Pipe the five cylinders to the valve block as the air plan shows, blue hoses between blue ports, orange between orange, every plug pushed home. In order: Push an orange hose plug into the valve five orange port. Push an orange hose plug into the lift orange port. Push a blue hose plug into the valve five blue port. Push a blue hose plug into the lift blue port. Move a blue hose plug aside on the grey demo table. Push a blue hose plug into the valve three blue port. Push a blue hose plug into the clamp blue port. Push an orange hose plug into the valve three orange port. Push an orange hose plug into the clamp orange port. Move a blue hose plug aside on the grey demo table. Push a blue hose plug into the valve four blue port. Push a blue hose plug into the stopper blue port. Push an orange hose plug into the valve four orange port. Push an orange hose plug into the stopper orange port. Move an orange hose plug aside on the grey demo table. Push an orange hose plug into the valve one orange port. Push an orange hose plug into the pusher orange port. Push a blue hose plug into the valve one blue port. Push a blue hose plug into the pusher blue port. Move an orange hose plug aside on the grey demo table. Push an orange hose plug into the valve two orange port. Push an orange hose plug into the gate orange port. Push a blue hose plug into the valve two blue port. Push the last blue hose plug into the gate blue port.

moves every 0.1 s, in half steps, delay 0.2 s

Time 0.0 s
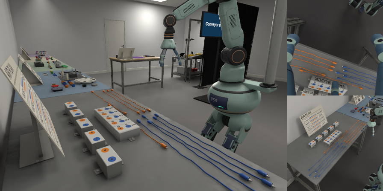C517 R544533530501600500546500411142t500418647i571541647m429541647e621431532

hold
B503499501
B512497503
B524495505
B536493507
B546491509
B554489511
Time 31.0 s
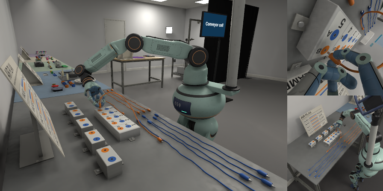C517 R448580463552557436535418455018t500528602i511498642m489498642e491501507

R498514501
R500516500
R501516502
R499518503
R498518501
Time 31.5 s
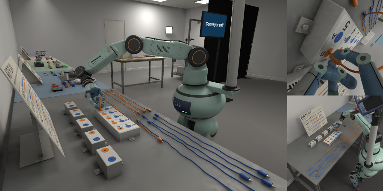C517 R448582463552557436535418455018t500528602i511499642m489499642e491504508

hold
R503504497
R503498497
hold
R501500497
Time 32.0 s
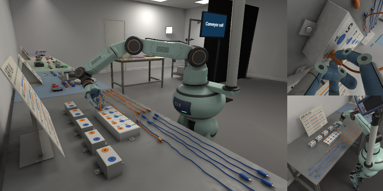C517 R448583463552557436535418455018t500528602i512501643m489502642e490505508

hold
hold
Ri499502497m502501497
Ri510506498m490506498
Rt500500499
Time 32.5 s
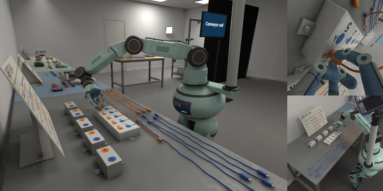C517 R448583463552557436535418455018t500528602i512500642m489501642e490504508

Ri509506498m490506498
Ri503504503m497504503
Ri496502504m504501504
Rt500500501i492500503m508499503
Ri494500503m505500503
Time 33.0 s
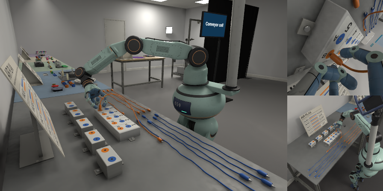C517 R448583463552557436535418455033t500528601i522507641m479508641e490504508

Ri497501503m502500503
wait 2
Rm501500500
R500498500
R498488505
R495478508
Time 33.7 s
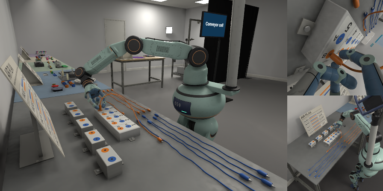C517 R448583463552557436535418455026t500528602i515509646m485508646e490504508

R496482508
hold
hold
hold
Ri483490492m518490491
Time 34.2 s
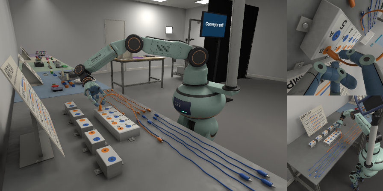C517 R447580464552557436535418455026t500528602i515509646m485508646e491502508

Ri480489487m520489487
Ri481489486m519489486
Ri480491485m520491485
Ri479494485m521494485
Ri478496485m522496485
Rt500500499
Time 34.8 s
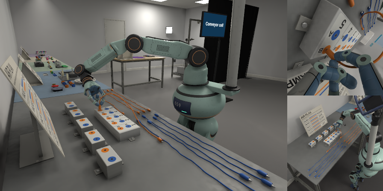C517 R447580464552557436535418455014t500528603i509501642m492501642e491502508

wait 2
R501504496
R503504490
hold
R503506497
R500514500
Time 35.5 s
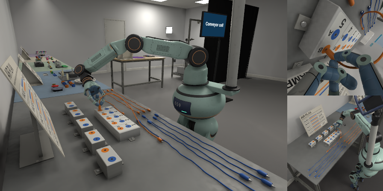C517 R447579463552557436535418455014t500528601i509501642m492501641e491502508

R498522501
R498528501
R500530500
R500528500
hold
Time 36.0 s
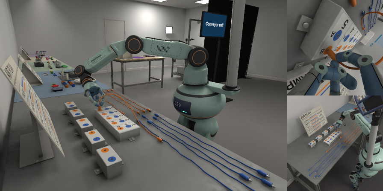C517 R447581464552557436535418456016t500528601i509506642m492505642e490504508

R503512497t500500501
R504502494
R503502497
R501504497
hold
